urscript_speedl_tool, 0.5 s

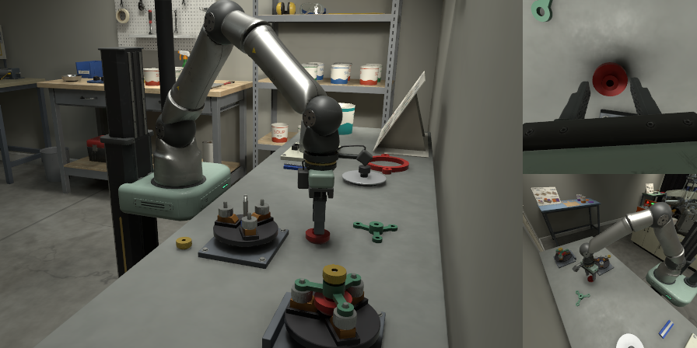R 121 379 860, 1 100 0, -7 0 -100, 54. Base. Camera 1271, 0 30 95, 100 0 0

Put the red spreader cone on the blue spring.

speedl(in_tool([0.000, 0.000, 0.021, 0.00, 0.00, 0.00]), a=5)
rq_move(130)
set_base([0.000, 0.000, 0.000])
